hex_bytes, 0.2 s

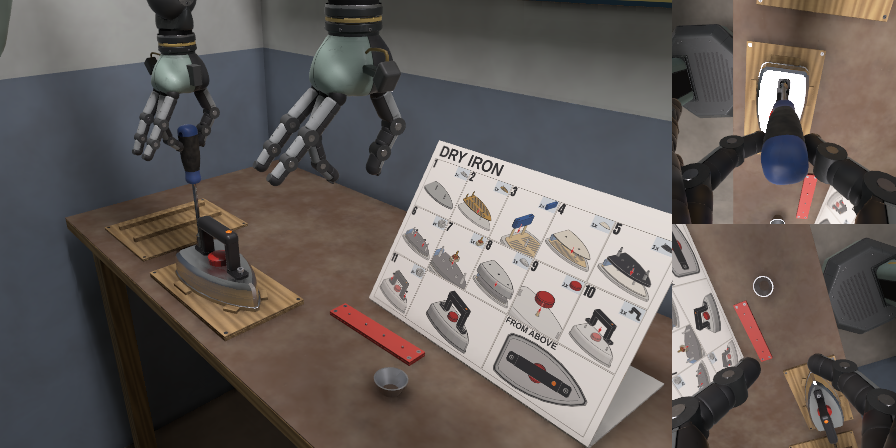R 18 218 618, 0 100 0, -91 0 -43, 36, tips 0 -28 145, 23 102 130, 0 26 146, -23 102 129. L -255 283 936, 0 100 0, 72 0 69, 23, tips 0 21 144, 23 -82 144, 0 -19 145, -23 -87 141. Base. Camera 550, 0 43 90, 100 1 0

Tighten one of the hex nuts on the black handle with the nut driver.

800800800800800800B5E8008008008008008008008008008008008008007F67FF80D801826F09800800800800800800800800800800800800800800800
